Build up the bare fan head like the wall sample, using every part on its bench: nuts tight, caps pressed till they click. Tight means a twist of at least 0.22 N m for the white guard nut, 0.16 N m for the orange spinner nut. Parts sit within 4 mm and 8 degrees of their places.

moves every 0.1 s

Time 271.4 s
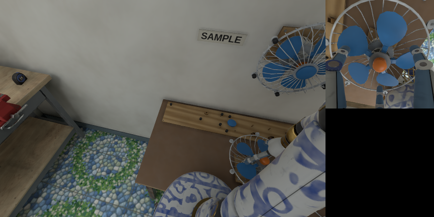C551 R610658309501600499461500408142t500418646i572541647m429541647e562536278

hold
hold
R500498500
R501490499
R503481497
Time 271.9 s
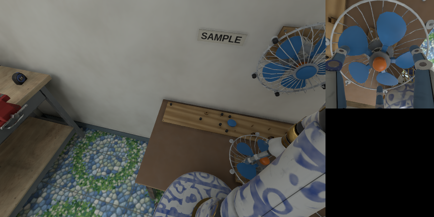C551 R610657309501600499461500408142t500418646i571541647m429541646e561536277

R515482488500499500500
R530490479500497500500
R545500483500495500500
R553506492499493500500e535514516
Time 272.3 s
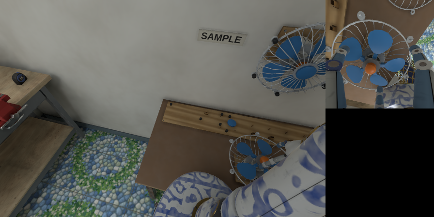C551 R622652303501600500465500406142t500418646i571541647m429541646e565536276

R557507501499490500500
R558505505500487499500
R558503507500484499500
R559504506500482499500
